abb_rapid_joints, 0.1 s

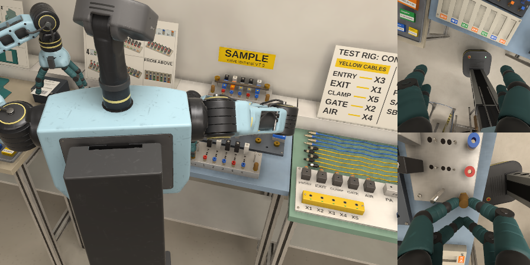R joints 44 59 -72 125 -121 84 77, 348 -197 48, 0 0 -100, -97 23 0, 10, tips 19 -13 130, 19 13 130, -19 4 131, -19 -6 130. L joints 104 60 -78 124 -70 106 -23, 362 203 341, 0 0 -100, 0 -100 0, 112, tips 19 66 131, 19 -66 131, -19 -66 131, -19 66 131. Torso joints 798. Base. Camera -620 -89 992, 75 -11 -66, -11 -99 4
T_ROB_R: MoveAbsJ [44.4,59.0,-72.4,125.0,-121.2,84.5,77.2], vmax, fine, tool0;
T_ROB_R: g_MoveTo 10.4;
T_ROB_R: Set_thumb [19.1,-13.3,129.7];
T_ROB_R: Set_index [18.6,13.3,130.2];
T_ROB_R: Set_middle [-18.6,3.9,130.7];
T_ROB_R: Set_ring [-18.6,-5.8,130.1];
T_ROB_L: MoveAbsJ [104.0,60.5,-77.6,124.2,-69.9,106.0,-22.6], vmax, fine, tool0;
T_ROB_L: g_MoveTo 111.7;
T_ROB_L: Set_thumb [18.6,66.1,131.0];
T_ROB_L: Set_index [18.6,-66.1,131.0];
T_ROB_L: Set_middle [-18.6,-66.1,131.0];
T_ROB_L: Set_ring [-18.6,66.1,131.0];
Set_torso [798.3];
Set_base [0.0,0.0,0.0];

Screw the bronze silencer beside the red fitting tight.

T_ROB_R: MoveAbsJ [45.6,59.8,-74.1,126.2,-121.1,83.9,62.4], vmax, fine, tool0;
T_ROB_R: g_MoveTo 11.2;
T_ROB_R: Set_thumb [19.1,-15.4,129.7];
T_ROB_R: Set_index [18.6,15.4,130.3];
T_ROB_R: Set_middle [-18.6,6.0,130.7];
T_ROB_R: Set_ring [-18.6,-7.9,130.1];
